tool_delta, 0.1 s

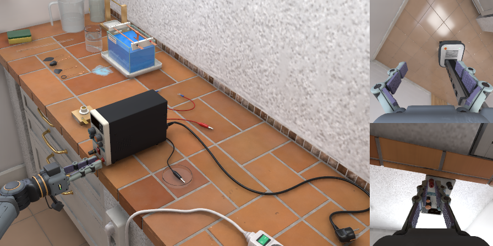R -219 883 966, 79 0 61, -60 16 78, 17. L -955 641 1016, 0 100 0, 99 0 -13, 106. Camera 908, 3 60 80, 100 -5 0

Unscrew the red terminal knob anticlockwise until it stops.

R501500501500501576500 L500500500500500500500
